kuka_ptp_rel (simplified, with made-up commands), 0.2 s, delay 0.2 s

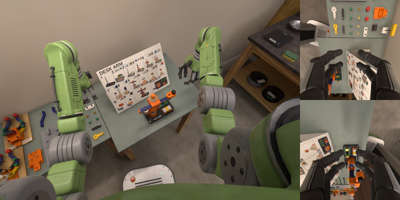R joints 19 15 58 25 140 138 -88, 555 -305 217, -9 24 -97, -94 -34 0, 28, tips 19 -22 147, 18 22 147, -18 22 147, -18 -21 146. L joints 1 -8 71 54 109 161 -53, 515 201 274, 1 0 -100, 95 32 0, 37, tips 19 27 146, 18 -26 146, -18 -26 146, -18 26 146. Torso joints 840. Base. Camera 99 -13 869, 48 -9 -87, -19 -98 0

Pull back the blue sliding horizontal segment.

R: PTP_REL {A1 -0.08, A2 0.09, A3 -0.17, A4 0.04, A5 -0.06, A6 -0.47, A7 0.17}
R: GRIP(27.7)
L: PTP_REL {A1 0.04, A2 -0.18, A3 0.16, A4 0.06, A5 -0.02, A6 0.04, A7 -0.07}
L: GRIP(37.4)
